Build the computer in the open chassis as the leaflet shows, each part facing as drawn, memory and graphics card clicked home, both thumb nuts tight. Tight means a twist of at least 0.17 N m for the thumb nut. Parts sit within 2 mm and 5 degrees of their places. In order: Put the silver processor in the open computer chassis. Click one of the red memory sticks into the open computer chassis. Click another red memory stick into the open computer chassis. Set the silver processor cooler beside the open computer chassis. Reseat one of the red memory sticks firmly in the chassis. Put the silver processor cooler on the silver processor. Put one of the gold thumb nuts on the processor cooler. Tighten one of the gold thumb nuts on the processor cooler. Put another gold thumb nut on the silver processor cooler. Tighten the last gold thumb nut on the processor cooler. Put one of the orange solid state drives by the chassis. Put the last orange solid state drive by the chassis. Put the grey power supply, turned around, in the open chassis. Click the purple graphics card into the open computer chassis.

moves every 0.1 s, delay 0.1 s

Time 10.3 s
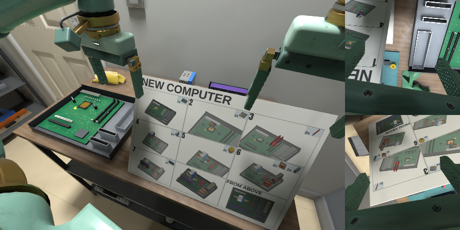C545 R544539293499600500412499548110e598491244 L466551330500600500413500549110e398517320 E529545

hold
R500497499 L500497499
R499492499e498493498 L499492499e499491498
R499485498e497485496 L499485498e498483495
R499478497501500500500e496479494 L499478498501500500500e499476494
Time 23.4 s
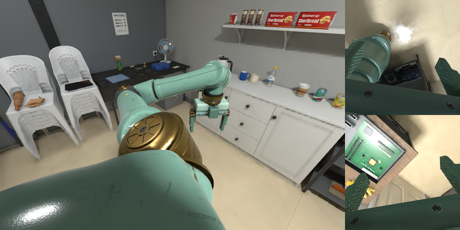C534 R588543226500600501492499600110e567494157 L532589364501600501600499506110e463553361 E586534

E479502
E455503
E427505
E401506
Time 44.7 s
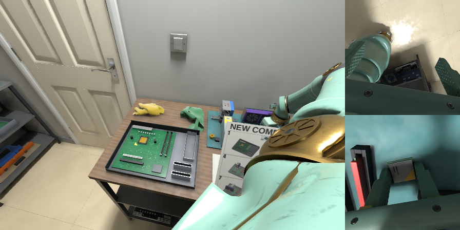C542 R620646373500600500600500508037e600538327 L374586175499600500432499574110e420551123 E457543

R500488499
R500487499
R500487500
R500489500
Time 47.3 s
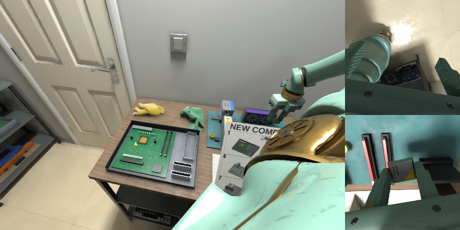C542 R615614374500600500600500497037e603512318 L374586175499600500432499574110e419551123 E457543

R453494509500516501500
R452496509500517501500
R454497508500516500500
R453498508500516500500
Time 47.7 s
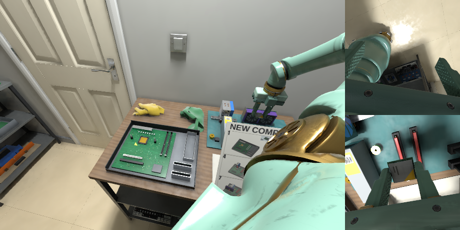C542 R596610377501600500597499474037e599508321 L374586175499600500432499574110e419551123 E457543

R453498508500517501500
R453498508500517501500
R454498508500516500500
R453498507500516500500
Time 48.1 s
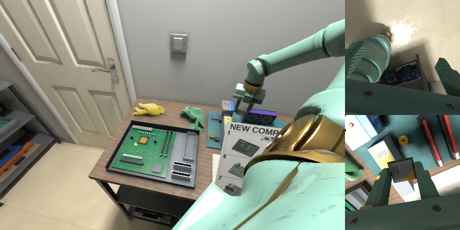C542 R577609380501600500588499452037e595509326 L374586175499600500432499574110e420551123 E457543

R453498506500516501500
R452498505500517501500
R454498504500517500500
R453500501500517500500
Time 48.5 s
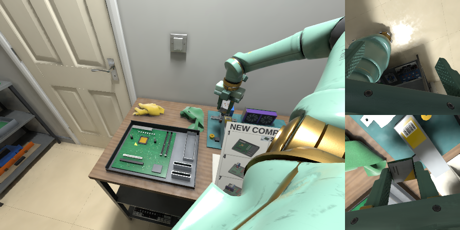C542 R557609383501600499574499433037e591515332 L374586175499600500432499574110e420551123 E457543

R453502497501517501500
R453503494501518501500
R453503492501517501500
R453504491500517501500
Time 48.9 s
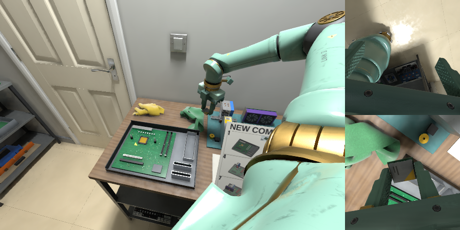C542 R538610382502600500555499416037e582518339 L374586175499600500432499574110e419551123 E457543

R453505490500517502500
R453505489500517502500
R454504489500517501500
R454504489500517501500
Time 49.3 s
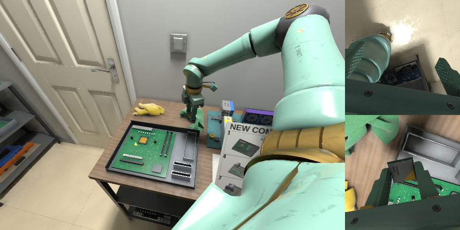C542 R519612378501600499532499405037e568515345 L374586175499600500432499574110e420551123 E457543

R453505489500517501500
R453504490500517501500
R453503491500517501500
R453503491500517501500e461506503
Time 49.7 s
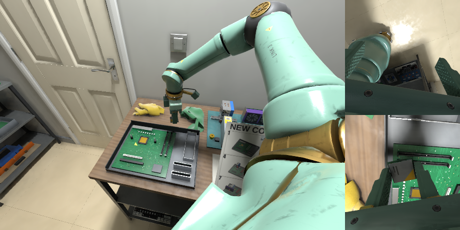C542 R500615373501600499508499400037e550515349 L374586175499600500432499574110e420551123 E457543

R455503490501517501500e462506501
R464502492501514500500e469504499
R473501494500510500500
R486501497500505501500
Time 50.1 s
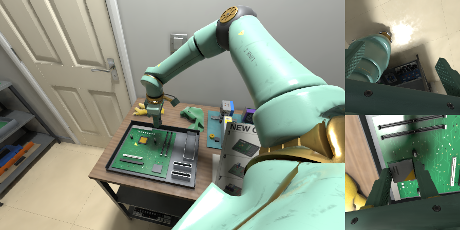C542 R482616369501600499484499401037e535517350 L374586175499600500432499574110e420551123 E457543

hold
hold
hold
R500499500
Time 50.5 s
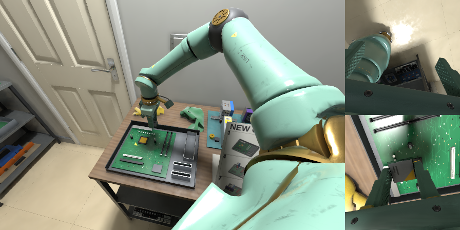C542 R478617368500600499480499402037e532518349 L374586175499600500432499574110e419551123 E457543

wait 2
R500499501
hold
R500499500
hold
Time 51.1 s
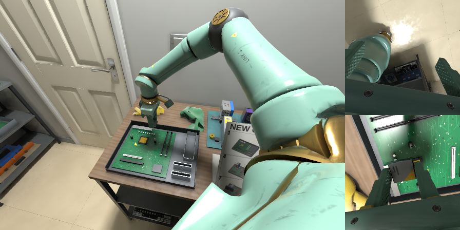C542 R478616368500600499480499402037e532518349 L374586175499600500432499574110e420551123 E457543

hold
R501500500
R503500500500501500500 B500500502
R505499501 B500500504
R507499501500501500500 B500500507
R510499502500502500500 B500500509
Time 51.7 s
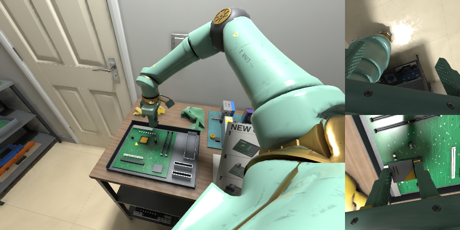C542 R479616369500600499479499402037e533517349 L374586175499600500432499574110e419551123 E457543

R512500502500503500500 B500500511
R514500502500503500500 B500500513
R515500502500503500500 B500500516
R517499503500503500500 B500500517
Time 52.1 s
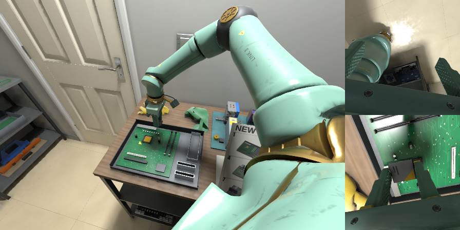C542 R484616369500600499475499403037e537517349 L374586175499600500432499574110e419551123 E457543

R519499502500503499500 B500500519
R521500502500504499500 B500500520
R522500502500505500500 B500500521
R523500502500505500500 B500500523
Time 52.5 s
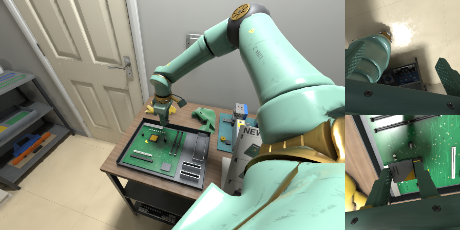C542 R492616370500600500470500405037e544515349 L374586175499600500432499574110e419551124 E457543

R524499502500504500500 B500500524
R524499501500504500500 B500500524
R525500501500505500500 B500500524
R525500501500505499500 B500500525
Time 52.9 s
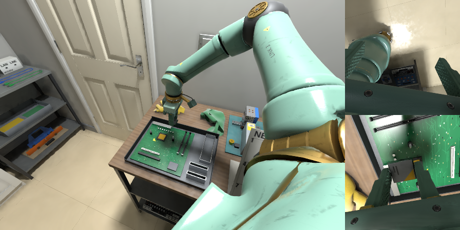C542 R502616371499600500464499407037e553515349 L374586175499600500432499574110e419551124 E457543

R525500500499505499500e524502496 B500500525
R525499500500505500500 B500500524
R525500499500505500500 B500500524
R524499499500504500500 B500500523
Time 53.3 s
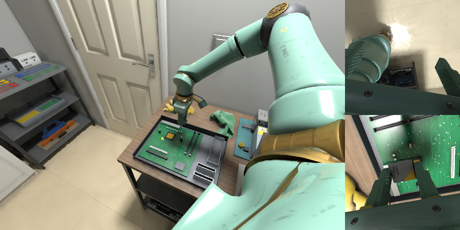C542 R512616371499600500457499410037e563515347 L374586175499600500432499574110e419551124 E457543

R523500498500504499500 B500500523
R521500498500504499500 B500500522
R520500498500504500500e522507493 B500500520
R519499498500504500500e524509492 B500500518
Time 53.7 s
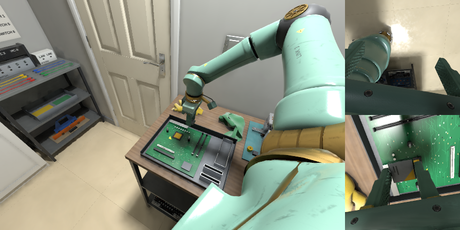C542 R522616370500600499452499412037e571516344 L374586175499600500432499574110e419551124 E457543

R518500498500504500500 B500500517
R515500498500503499500 B500500516
R512500498500502499500 B500500513
R511500498500502500500 B500500511
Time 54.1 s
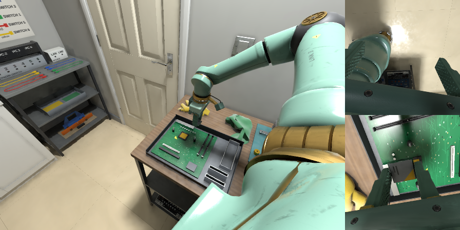C542 R528616369500600500448500415037e579519341 L374586175499600500432499574110e419551123 E457543

R509500498 B500500509
R507499499500501500500 B500500507
R504499500 B500500505
hold
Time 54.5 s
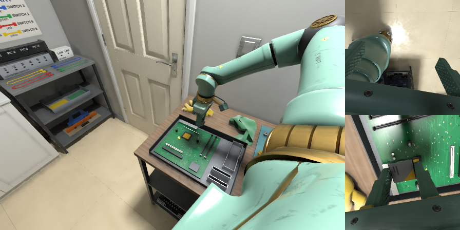C542 R532616369500600500446499416037e583520339 L374586175499600500432499574110e419551123 E457543

hold
hold
hold
R500504500e499503501 L500504500e503476494
R500512500e498510502 L499510501501500501500e506454492
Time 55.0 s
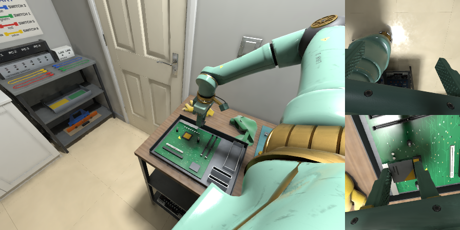C542 R532616369500600500446500416037e583520339 L374586175499600500432499574110e420551123 E457543

R500521500e498517503 L500520500500500500500e506443496
R500522500e499521502 L500522500e504447505
R500520500e503523500 L500520500e503455512
R500515500e506524498 L500515500e504462517
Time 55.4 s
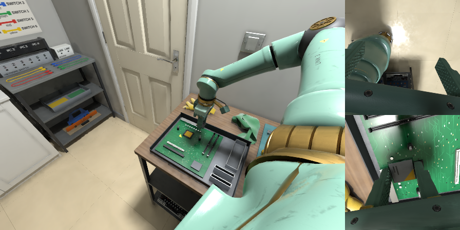C542 R533618368500600499446500416037e583519339 L375588173500600500432500573110e423524120 E457543

Re506517498 Le504465517
Le502475512
L500499499
hold
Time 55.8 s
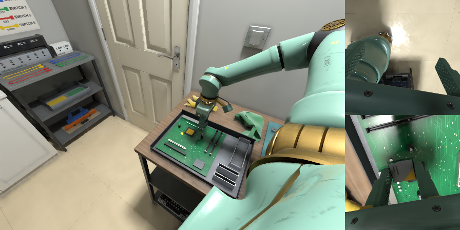C543 R534616366500600500446499416037e587521337 L377586172499600500432500573110e425505125 E457543

hold
R489500502e498512504
R478500504e495523508
R474500505500501500500e492526509 Le500501500
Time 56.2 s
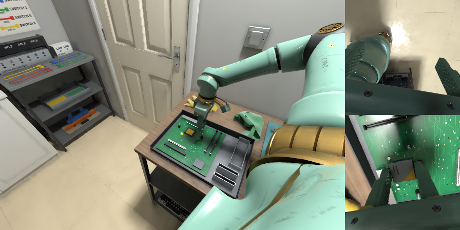C542 R531616367500600499446500416037e586523337 L376586172499600500432499573110e425505125 E457543

R473499506e490525509 Le500500500
R479499504500501501500e491517506
Re495510503
R497499501
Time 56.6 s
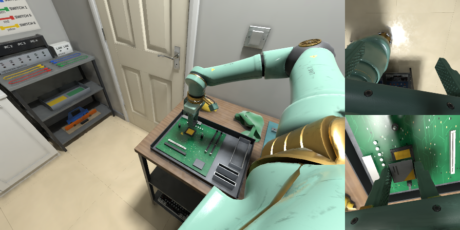C542 R522616369500600499445499417037e582532341 L377586172499600500432499573110e425505125 E457543

hold
hold
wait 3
R499500499
hold
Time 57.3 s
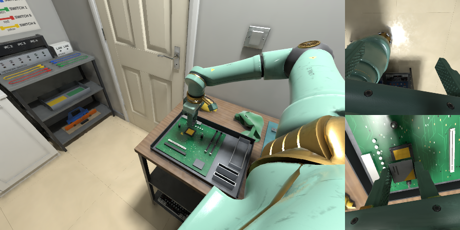C542 R522616369500600499445499416037e582533341 L376586172499600500432499573110e425505125 E457543

hold
hold
R501499500500490500500
R501499500500482500500e499495501
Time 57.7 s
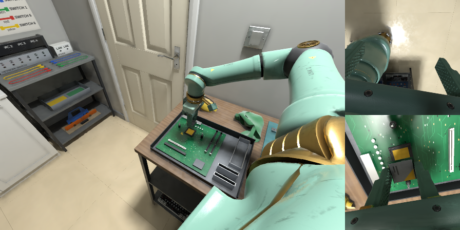C542 R522616369500600499445499416037e582533341 L377586172499600500432499573110e425505125 E457543

R500500500500486500500
hold
hold
hold
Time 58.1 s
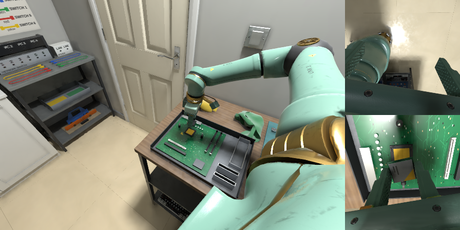C542 R522616369500600499461499408037e581531342 L377586172499600500432499573110e425505125 E457543

hold
hold
R501499500
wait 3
R500500499e498495501
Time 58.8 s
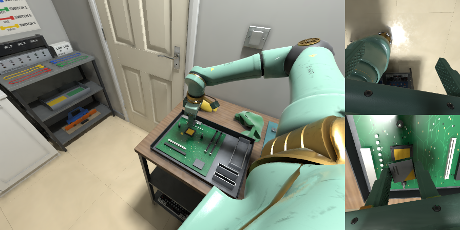C542 R522616369500600499460499408037e581531342 L377586172499600500432499573110e425505125 E457543

Re494486502 Le499499501
Re490478503 Le500499501
Re486474503
Re483472503
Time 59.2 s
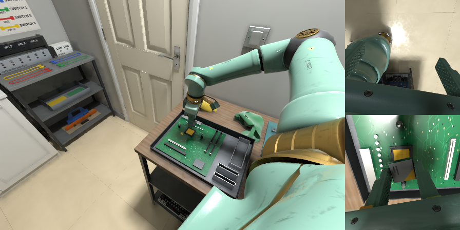C542 R522616369500600499460499408037e579527342 L376586172499600500432499573110e425505126 E457543

Re478470503
Re474468502
Re470468501
Re467470500
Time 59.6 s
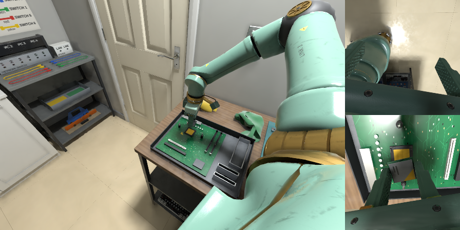C542 R522616369500600499460499408037e570514343 L377586172499600500432499573110e425504126 E457543

Re465473499
Re464477498
Re465481497
Re466484496
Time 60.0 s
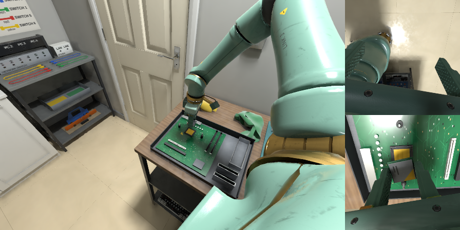C542 R522616369500600499460499408037e556503343 L376586172499600500432499573110e425505126 E457543

Re468486495
Re471490495
hold
hold
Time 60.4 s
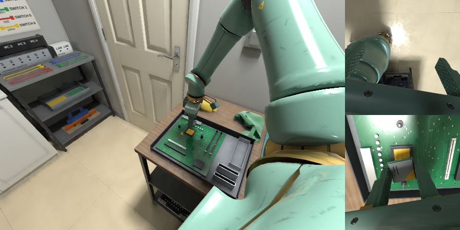C542 R522616369500600499460499408037e543497341 L377586172499600500432499573110e425504126 E457543

hold
hold
hold
R500504500500502500500
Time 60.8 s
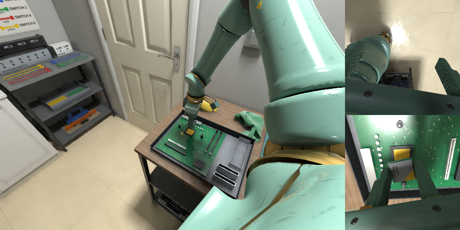C542 R522616369500600499460499408037e542497341 L377586172499600500432499573110e425504126 E457543

R500510501500505500500
R500516501501507500500
R499521501501509500500
R499523501500508500500
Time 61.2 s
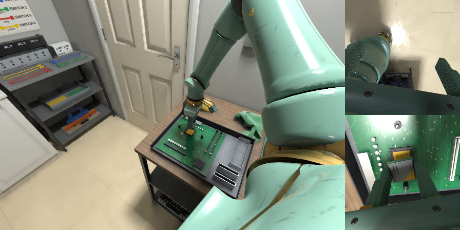C542 R522621369500600500453500411037e540499343 L377586172499600500432499573110e425504125 E457543

R499522500500506500500
R500517500500504500500
R500512500
R500506500500501501500
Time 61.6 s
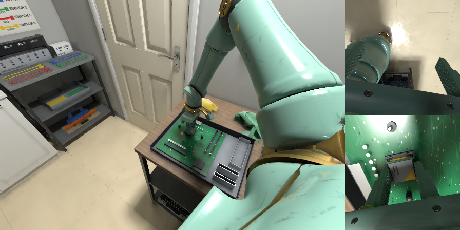C542 R521629369500600499446500416037e536507346 L377586172499600500432499573110e425504125 E457543

hold
hold
hold
R500501500
R500503500
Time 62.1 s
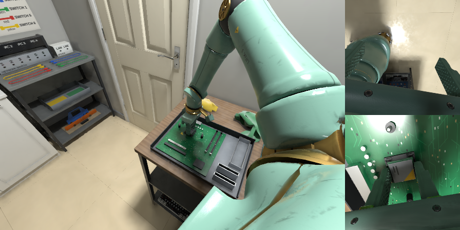C542 R521630369500600499446499416037e536508346 L377586172499600500432499573110e425504126 E457543

R501503500
R500503500
R500502500
hold
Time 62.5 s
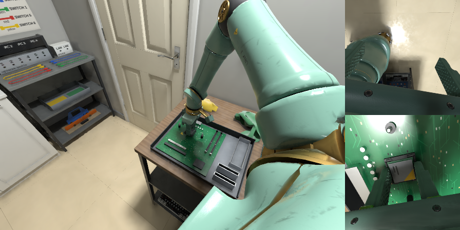C542 R521632369500600499446499416037e536509347 L377586172499600500432499573110e425504126 E457543

hold
R500501500
R500501500500500500514
R500501500500500500509
R500501500
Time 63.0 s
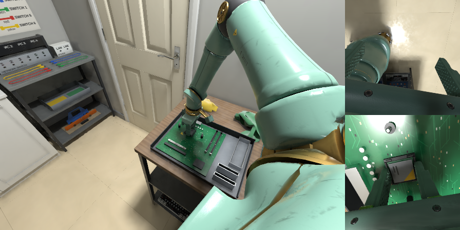C542 R521632369500600499446499416050e535510347 L377586172499600500432499573110e425504126 E457543

hold
hold
hold
R500491500
R500480500
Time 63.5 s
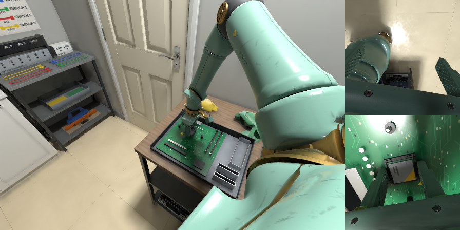C542 R521632369500600499446499416046e535510347 L377586172499600500432499573110e425504126 E457543

R503468499500497500500
R507463498500493500500
R512468497500488500500
R517477497500484499500
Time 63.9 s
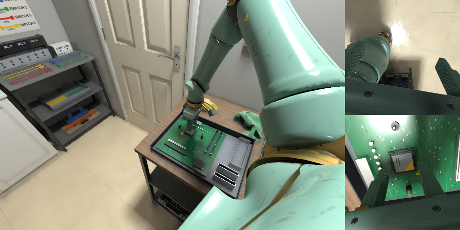C542 R523621369499600500450499413046e539500343 L377586172499600500432499573110e425504126 E457543

R519486496500482499500
R518489497500482500500e528494495
R518491497499481500500e533497496
R518492497499481500500e531499495
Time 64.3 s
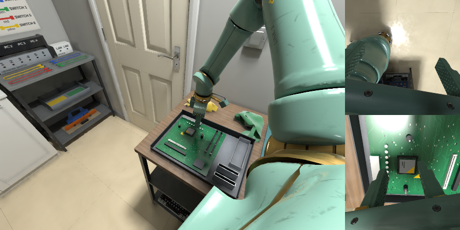C542 R530613368500600500473500404046e549494340 L377586172499600500432499573110e425505126 E457543

R517493497500482499500e529499494
R517492497500482499500e526498492
R517491497500482500500
R518491497500482500500
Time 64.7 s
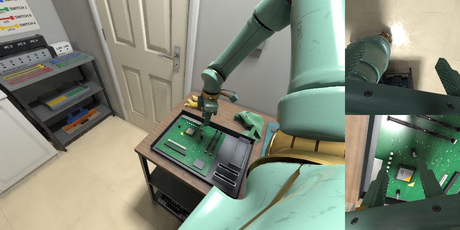C542 R537610367500600500499500400046e561494337 L377586172499600500432499573110e425505125 E457543

R518492498500482500500
R519493497500481499500
R519493497500481499500
R518492497500482500500
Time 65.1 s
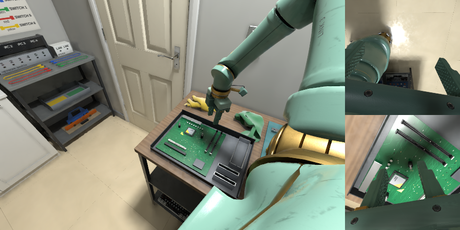C542 R545607366500600500526500404046e570492333 L377586172499600500432499573110e425504126 E457543

R517492497500482500500
R517492497500482500500
R514493498500485499500
R510495498500489500500
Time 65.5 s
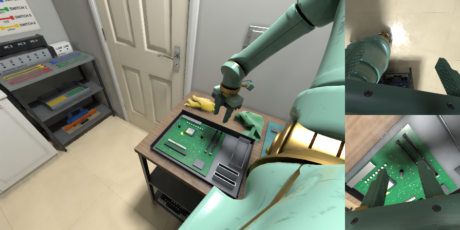C542 R552604365500600500551500414046e577491328 L377586172499600500432499573110e425504126 E457543

hold
hold
hold
hold
